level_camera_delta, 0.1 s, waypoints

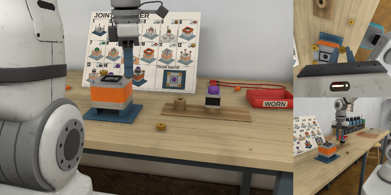R -48 188 692, 1 100 0, 12 0 -99, 24. Base. Camera 334, 0 35 94, 100 1 0

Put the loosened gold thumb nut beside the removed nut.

R526501490500528500495 B500500500
